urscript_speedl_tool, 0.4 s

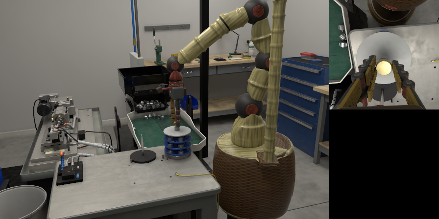R 39 512 1394, 0 100 0, 21 0 -98, 32. Base. Camera 690, -1 31 95, 100 4 0

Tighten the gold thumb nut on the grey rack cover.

speedl(in_tool([-0.001, 0.002, 0.001, 0.00, 0.00, -0.37]), a=5)
rq_move(169)
set_base([0.000, 0.000, 0.000])
